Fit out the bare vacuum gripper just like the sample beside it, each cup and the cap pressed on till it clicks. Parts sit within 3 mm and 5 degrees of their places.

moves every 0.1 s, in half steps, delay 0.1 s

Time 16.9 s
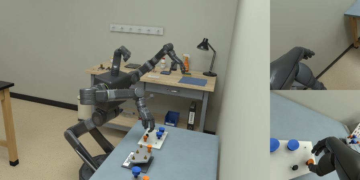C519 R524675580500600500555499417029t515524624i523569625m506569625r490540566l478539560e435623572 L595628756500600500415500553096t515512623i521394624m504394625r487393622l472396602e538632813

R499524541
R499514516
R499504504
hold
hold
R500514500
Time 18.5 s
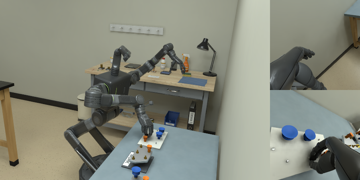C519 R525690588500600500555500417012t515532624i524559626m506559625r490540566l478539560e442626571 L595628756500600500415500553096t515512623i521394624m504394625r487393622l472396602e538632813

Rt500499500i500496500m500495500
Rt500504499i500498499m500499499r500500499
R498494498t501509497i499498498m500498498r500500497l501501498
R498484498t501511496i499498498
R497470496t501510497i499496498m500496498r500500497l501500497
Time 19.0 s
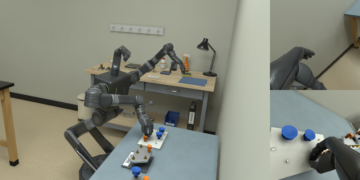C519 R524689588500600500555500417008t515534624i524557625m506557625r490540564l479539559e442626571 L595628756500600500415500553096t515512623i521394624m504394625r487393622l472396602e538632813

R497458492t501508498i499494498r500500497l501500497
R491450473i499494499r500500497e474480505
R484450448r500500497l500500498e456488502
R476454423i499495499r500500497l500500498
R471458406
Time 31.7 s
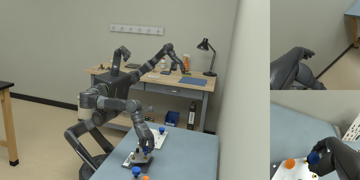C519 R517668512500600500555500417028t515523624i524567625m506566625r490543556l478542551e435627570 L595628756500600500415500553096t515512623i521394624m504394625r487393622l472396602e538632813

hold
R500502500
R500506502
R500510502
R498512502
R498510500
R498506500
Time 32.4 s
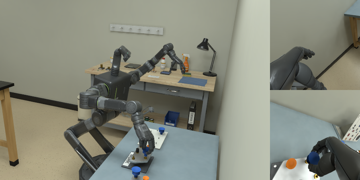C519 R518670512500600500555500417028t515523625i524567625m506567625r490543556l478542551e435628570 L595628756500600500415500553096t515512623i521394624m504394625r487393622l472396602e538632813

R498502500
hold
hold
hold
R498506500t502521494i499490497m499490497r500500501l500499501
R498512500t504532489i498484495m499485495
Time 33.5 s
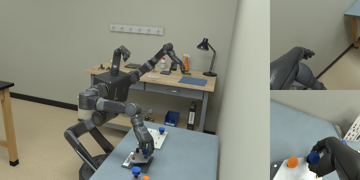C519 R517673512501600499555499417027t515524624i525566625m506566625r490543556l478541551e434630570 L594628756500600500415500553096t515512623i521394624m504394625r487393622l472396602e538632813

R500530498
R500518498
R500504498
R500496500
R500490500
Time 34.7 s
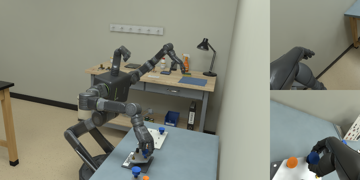C519 R517672512500600500555500417028t515523625i525566625m506566626r490543556l478541551e434629570 L595627756500600500415500553096t515512623i521394624m504394625r487393622l472396602e538631813

R500498502i500502500m500502500
Rt500499500i500503500m500502500
R500496500t500499500i500503500m500503500
R498494500t501494500i500508500m500509500r500499504l500500502
R498492500t501489499i499511500m500512499l500499503
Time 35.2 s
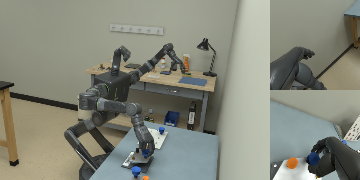C519 R518672512500600500555500417036t514519625i525570625m506570626r490543556l478541551e434629570 L595628756500600500415500553096t515512623i521394624m504394625r487393622l472396602e538632813

R498480500t500491499r500497504l501498506
R499466504t500497500r500499505l500499504e505482503
R504462522t500501500r500499505l500500503
R512466545r500500504l500500502
R523482573t500501500
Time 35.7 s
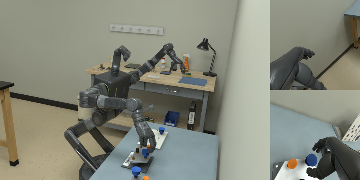C519 R518666515500600500555500417054t515512624i524580625m506581625r490540564l478540557e435627571 L595628756500600500415500553096t515512623i521394624m504394625r487393622l472396602e538631813

R534490596t500501500r500500502l500500501
R538500609l500500501
R541506612e513484504
R541512612e523484504
R539514611e531484504
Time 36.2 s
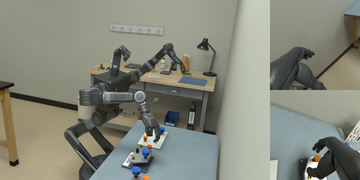C519 R528665540500600500555500416053t515513624i524580625m506581625r490540566l478540559e435624571 L595628756500600500415500553096t515512623i521394624m504394625r487393622l472396602e538631814

R539516611e536484506
R539516613
R539518611
R539520611
R541522611
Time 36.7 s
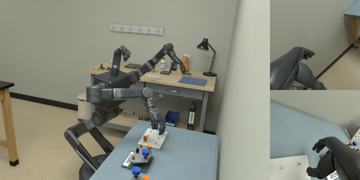C519 R538670568500600500555500416053t515513624i524580625m506581625r490540566l478540559e444620573 L595628756500600500415500553096t515512623i521394624m504394625r487393622l472396602e538631813

R538526609e571480522
R535528601e574484525
R531526592
R523524571
R515522546
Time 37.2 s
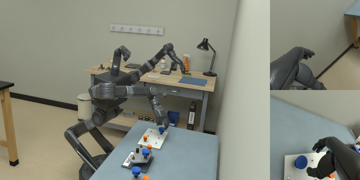C519 R547677594500600500555500417053t515513624i524580625m506581625r490540566l478540559e462616578 L595628756500600500415500553096t515512623i521394624m504394625r487393622l472396602e538631814

R506512521
hold
hold
hold
R498508500
R498516500
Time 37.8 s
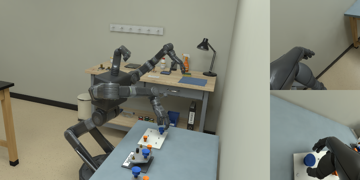C519 R549679599500600500555500417053t515513624i524580625m506581625r490540566l478540559e467617580 L595628756500600500415500553096t515512623i521394624m504394625r487393622l472396602e538631813

R498522498
R498520498t500503500i500497500m500498500
R498518498t500505500i500495500m500496500
R496514501t500505500i500495500m500496500
Rt500504500i500495500m500496500
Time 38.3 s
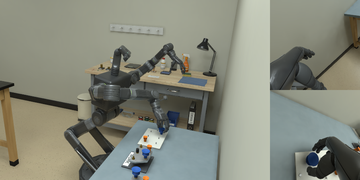C519 R549684599500600500555500417048t515515624i524578625m506579625r490540566l478540559e468619579 L595628756500600500415500553096t515512623i521394624m504394625r487393622l472396602e538631813

Rt500504500i500495500m500496500
Ri500495500m500496500
Rt500504500i500495500m500496500
Rt500504500i500495500m500496500
Rt500504500i500495500m500496500
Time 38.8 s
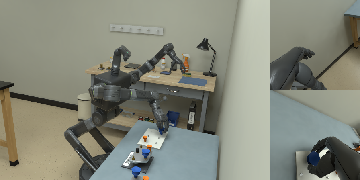C519 R549685599500600500555500417035t515521624i524570625m506572625r490540566l478540559e468620579 L595628756500600500415500553096t515512623i521394624m504394625r487393622l472396602e538631814

R498498498t500499500i500499500m500496500
Rm500496500
Rm500496500
R498498498m500499500
Rt500506499i500497499r500500499
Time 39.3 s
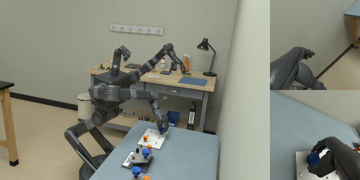C519 R549685599500600500555500417032t515520624i524568626m506567625r490540566l478540559e468620579 L595628756500600500415500553096t515512623i521394624m504394625r487393622l472396602e538631814

Rt500508499i500496499m500499499r500500497l501500498
Rt500506499
Rt500506499m500497499r500500497l501500497
Rt501506499i499496499r500500497
R498492498t501507499i499495499r500500497l500500498
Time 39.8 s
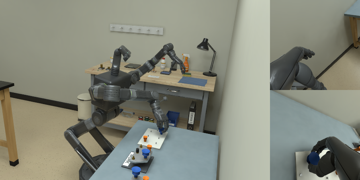C519 R549685598500600500555500417029t515523624i524567625m506567625r490540563l479540557e468620579 L595628756500600500415500553096t515512623i521394624m504394625r487393622l472396602e538631813

R498482498t501508499m500496499r500500497l500500498
R495470497r500500497l500501498
R490462492500502500500i499495499m500496499l500501498
R481458473500506500500t500508499r500501498l500501498
R468458447500512500500t500509499i499494499m500496499l500501498
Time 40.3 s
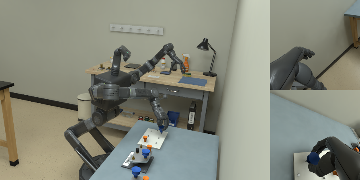C519 R548681598500600500555500416027t515524624i524566625m506566625r491540559l479540553e466618579 L595628756500600500415500553096t515512623i521394624m504394625r487393622l472396602e538631813

R454460425500516500500t500509498m500496499r499501498
R443462413500518500500t501510498m500495499l500501499e430492482
R440466407500520500500r499501499
R440468405500520500500i500494498r500502499
R440472403500520500500t501510498m500495498
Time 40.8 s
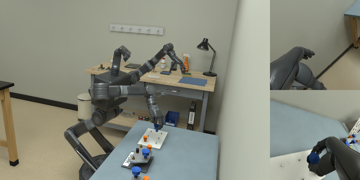C519 R537671580500600500543500410026t515524624i523565625m506565625r490541557l478542551e451616575 L595628756500600500415500553096t515512623i521394624m504394625r487393622l472396602e538631813

R440476403500520500500
R437478402500520500500t501511498
R437482402498520500500i499495499e448510495
R440488405498520500500
R445494410500520500500 L498498500
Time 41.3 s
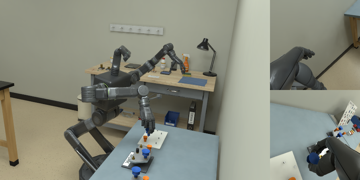C519 R522665555500600500527500404025t515525624i524564625m506565625r490543556l478542551e436620572 L595628756500600500415500553096t515512623i521394624m504394625r487393622l472396602e538632813

R454506427500516500500
R469516451498510500500
R483518475498506500500
R492508491
R498500498
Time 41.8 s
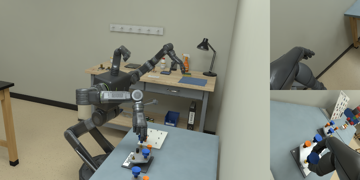C519 R513667539500600500515500401025t515525624i524565625m506565625r490543556l478542551e430624572 L595628756500600500415500553096t515512623i521394624m504394625r487393622l472396602e538632813

hold
hold
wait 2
R500498502
hold
hold
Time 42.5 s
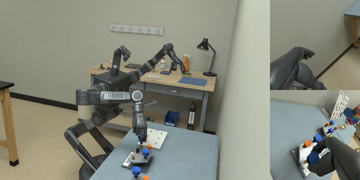C519 R513668539500600500515500401028t515523625i524566626m506566625r490543556l478542551e430624572 L595628756500600500415500553096t515512623i521394624m504394625r487393622l472396602e538632813

hold
R498502500
R498506500
R498512498
R498512498
R498510500
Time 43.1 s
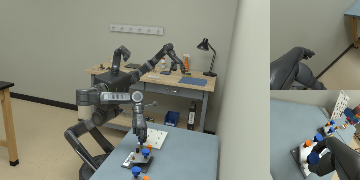C519 R513669538500600500514500401028t515523625i524566626m506566625r490543556l478542551e430624571 L595628756500600500415500553096t515512623i521394624m504394625r487393622l472396602e538632813

R498506500
R498504500
hold
hold
hold
R498504500t502521494i498489497m500490496r500500501
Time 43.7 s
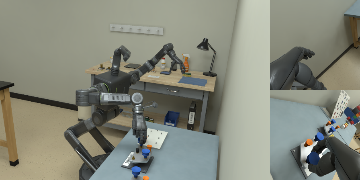C519 R513671539500600500515500401028t515523625i524566626m506566625r490543556l478542551e429625571 L595628756500600500415500553096t515512623i521394624m504394625r487393622l472396602e538632813

R498512500t504532489i497484495m499485494l500499501
R498520500t504533488i497482494m499484493
R498524500r500500499l501500500
R498530498l500501499
R498532498
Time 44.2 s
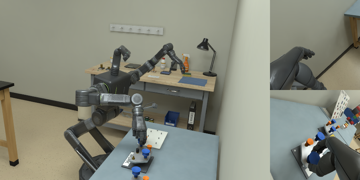C519 R513673539501600499515498401027t515524624i524566626m505566625r490543557l478542551e429626571 L594628756500600500415500553096t515512623i521394624m504394625r487393622l472396602e538631813

R498532498
R498528498
R498516498
R498504498
R500496498
R500490498
